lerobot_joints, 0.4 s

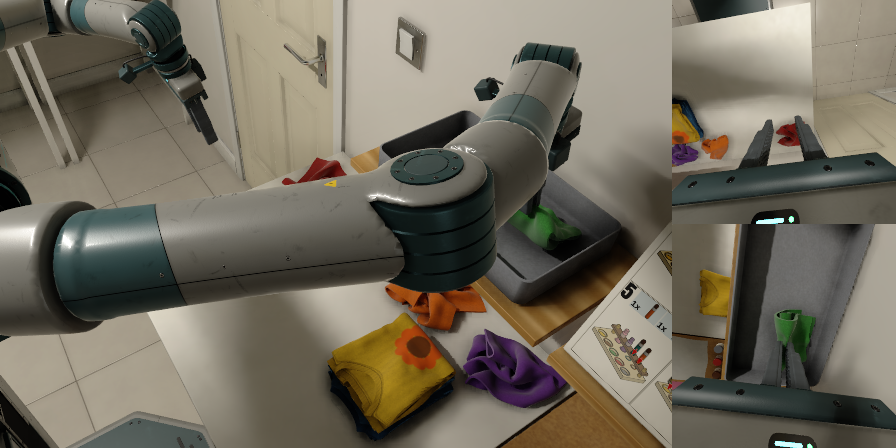R joints 105 37 -113 71 -81 70 -62, 790 -320 464, 23 1 -97, 97 8 23, 7. L joints 54 56 -61 135 63 -98 70, 485 273 343, 21 0 -98, 0 100 0, 40. Torso joints 943. Base. Camera 176 -716 1115, 37 58 -73, 84 -54 0
{"right_j1.pos": 105.0, "right_j2.pos": 36.6, "right_j3.pos": -112.5, "right_j4.pos": 71.4, "right_j5.pos": -80.8, "right_j6.pos": 69.6, "right_j7.pos": -61.5, "right_grip.pos": 6, "left_j1.pos": 54.0, "left_j2.pos": 56.0, "left_j3.pos": -60.9, "left_j4.pos": 134.6, "left_j5.pos": 63.1, "left_j6.pos": -97.8, "left_j7.pos": 69.8, "left_grip.pos": 32, "t1.pos": 943.5, "forward.pos": 0.0, "left.pos": 0.0, "turn_left.pos": 0.0}

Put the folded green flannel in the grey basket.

{"right_j1.pos": 107.9, "right_j2.pos": 41.7, "right_j3.pos": -113.3, "right_j4.pos": 82.2, "right_j5.pos": -94.3, "right_j6.pos": 57.3, "right_j7.pos": -48.7, "right_grip.pos": 4, "left_j1.pos": 54.0, "left_j2.pos": 55.9, "left_j3.pos": -60.9, "left_j4.pos": 134.5, "left_j5.pos": 63.1, "left_j6.pos": -97.8, "left_j7.pos": 69.8, "left_grip.pos": 32, "t1.pos": 943.5, "forward.pos": -0.2, "left.pos": 0.1, "turn_left.pos": 0.0}
